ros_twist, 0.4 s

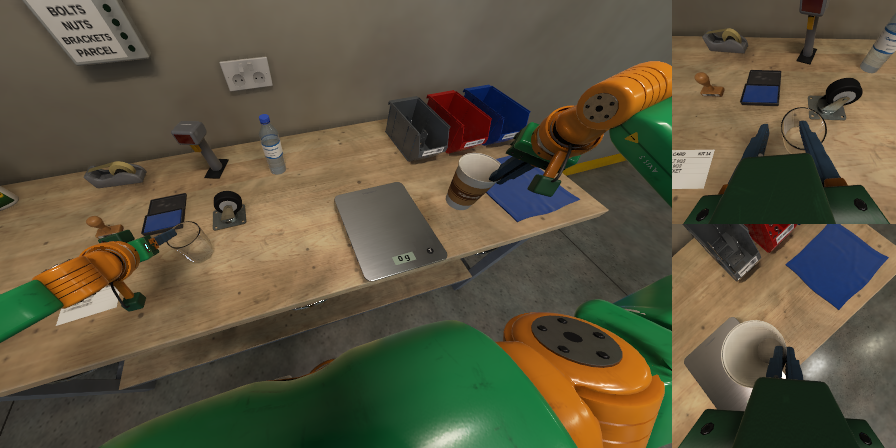R 355 -447 242, 36 -23 -90, -73 -67 -12, 4. L 497 295 125, 74 3 -67, 10 -99 7, 44. Camera 122 -21 571, 54 -16 -82, -29 -96 0

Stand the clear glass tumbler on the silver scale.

right_twist: {linear: {x: 0.000, y: 0.000, z: 0.000}, angular: {x: 0.00, y: 0.00, z: 0.00}}
right_gripper: {position: 0.005}
left_twist: {linear: {x: 0.013, y: 0.001, z: -0.024}, angular: {x: 0.00, y: 0.00, z: 0.00}}
left_gripper: {position: 0.044}
